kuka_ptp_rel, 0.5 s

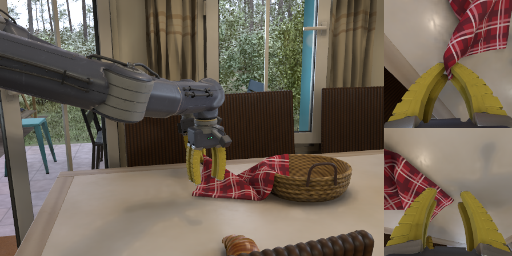R joints 71 -1 -86 57 -139 100 100, 661 76 837, 0 0 -100, -95 -31 0, 51. L joints 55 41 -65 79 -134 88 -15, 668 296 817, 12 -21 -97, -38 -91 15, 0. Camera 503 -939 1225, 11 97 -22, 99 -12 -2

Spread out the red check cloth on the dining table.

R: PTP_REL {A1 0.25, A2 -5.62, A3 -6.00, A4 -7.83, A5 6.64, A6 -6.31, A7 -36.45}
R: GRIP(56.1)
L: GRIP(0.0)
